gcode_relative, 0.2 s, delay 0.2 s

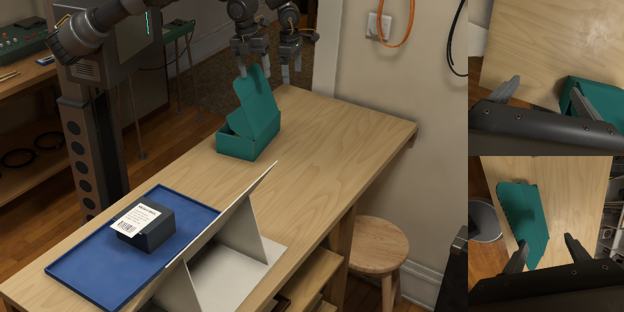R 584 -34 1120, 20 -1 -98, 98 -4 20, 71. L 630 190 1026, 11 -1 -99, -4 -100 0, 100. Base. Camera 1173 -1489 1879, -34 75 -56, 91 41 -1

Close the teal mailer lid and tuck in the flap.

T1 G91 G1 X-10.3 Y0.9 Z-8.2 A0.0 B0.9 C-0.2 S84.4
T2 G91 G1 X7.8 Y-23.0 Z-10.3
